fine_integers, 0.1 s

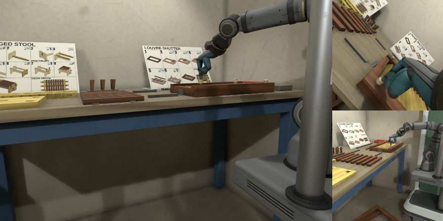R 396 192 877, 19 4 -98, 97 18 19, 0, tips 17 36 68, 15 39 104, 5 37 62. Base. Camera -389 582 893, 94 -29 -17, -30 -95 -2
39608,19173,87689,19254,23165,2229,0,1738,3642,6791,1468,3876,10406,498,3651,6230,0,0,0

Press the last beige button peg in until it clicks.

39824,19173,87667,19343,23067,2234,0,1741,3692,6779,1369,4268,10503,497,3650,6220,-13,0,5
